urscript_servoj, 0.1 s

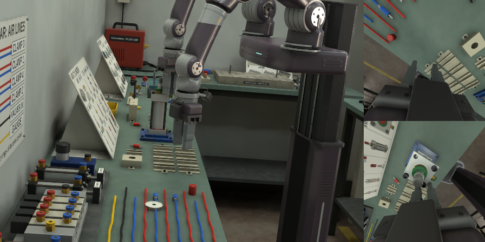R joints -17 32 39 90 -1 19 79, 416 -80 184, 0 0 -100, -88 -48 0, 18. L joints 20 56 29 70 0 25 -1, 473 339 111, 0 0 -100, 34 -94 0, 39. Torso joints 925. Base. Camera 930 1868 543, -27 -93 -22, -96 26 9
servoj([-0.2983, 0.5633, 0.6733, 1.5661, -0.0139, 0.3345, 1.3780]) # right
rq_move(207) # right
servoj([0.3501, 0.9736, 0.5094, 1.2274, 0.0076, 0.4303, -0.0097]) # left
rq_move(150) # left
set_torso([0.925])
set_base([0.000, 0.000, 0.0000])

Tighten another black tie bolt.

servoj([-0.2907, 0.5543, 0.6785, 1.5798, -0.0117, 0.3238, 0.8709]) # right
